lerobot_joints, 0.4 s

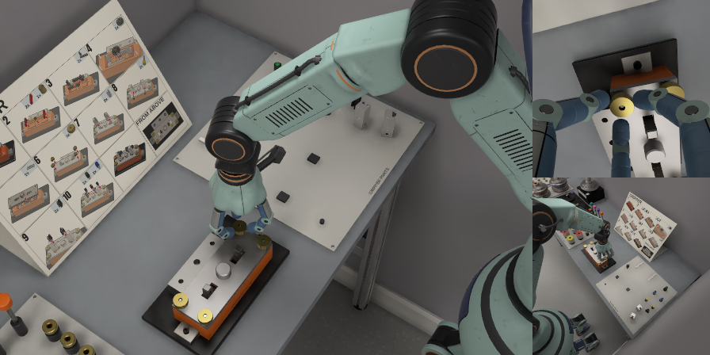R joints -20 29 102 -3 43 -115, 459 169 80, 0 0 -100, -73 68 0, 27, tips 0 -21 146, 18 11 147, -19 10 147. Torso joints 287. Base. Camera 47 704 1153, 32 -49 -81, -83 -56 0
{"j1.pos": -19.7, "j2.pos": 28.7, "j3.pos": 101.9, "j4.pos": -3.3, "j5.pos": 42.8, "j6.pos": -115.1, "grip.pos": 19, "thumb_x.pos": 0.0, "thumb_y.pos": -21.5, "thumb_z.pos": 146.3, "index_x.pos": 18.4, "index_y.pos": 10.7, "index_z.pos": 146.7, "middle_x.pos": -18.7, "middle_y.pos": 10.4, "middle_z.pos": 146.7, "t1.pos": 286.8, "forward.pos": 0.0, "left.pos": 0.0, "turn_left.pos": 0.0}

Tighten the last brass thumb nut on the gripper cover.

{"j1.pos": -19.8, "j2.pos": 28.9, "j3.pos": 102.0, "j4.pos": -3.9, "j5.pos": 42.4, "j6.pos": -160.5, "grip.pos": 19, "thumb_x.pos": 0.0, "thumb_y.pos": -21.5, "thumb_z.pos": 146.2, "index_x.pos": 18.5, "index_y.pos": 10.9, "index_z.pos": 146.7, "middle_x.pos": -18.9, "middle_y.pos": 10.4, "middle_z.pos": 146.7, "t1.pos": 286.8, "forward.pos": 0.0, "left.pos": 0.0, "turn_left.pos": 0.0}
